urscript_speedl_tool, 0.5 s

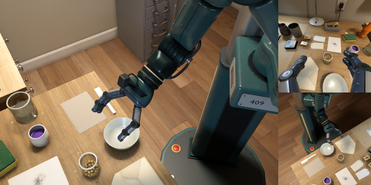R -68 518 337, -67 56 -49, -64 -8 77, 79, tips 0 -47 123, 10 47 124, -10 47 124. Camera 1494, 0 77 64, 100 0 0

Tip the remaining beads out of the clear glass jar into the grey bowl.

speedl(in_tool([-0.100, 0.010, 0.135, -0.33, -0.20, 0.42]), a=5)
rq_move(42)
set_thumb([0.000, 0.000, 0.000])
set_index([0.000, 0.000, 0.000])
set_middle([0.000, 0.000, 0.000])
